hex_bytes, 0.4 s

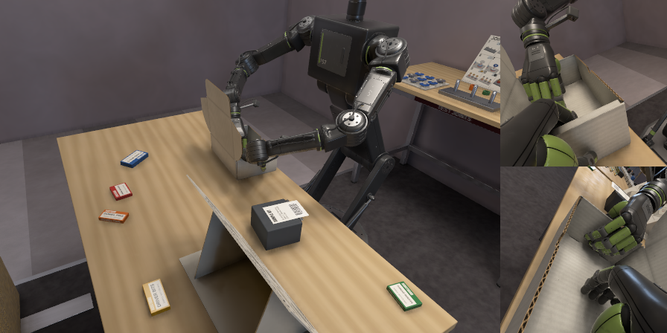R -23 712 1241, -2 100 -2, 27 -1 -96, 71, tips 15 3 124, 21 89 125, 4 90 125, -13 90 122, -28 91 108. L 62 699 1103, 27 92 29, 40 17 -90, 9, tips 18 -37 123, 21 -62 124, 4 -62 123, -12 -61 121, -29 -63 109. Base. Camera 729, 2 53 85, 100 -3 0

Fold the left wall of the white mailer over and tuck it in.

7F38078088008008004A18008008008008008008008008008008008008008008008237C2739800800800FFF80B7C07DD8038317F18008197F980080F7FD80180E800800800800
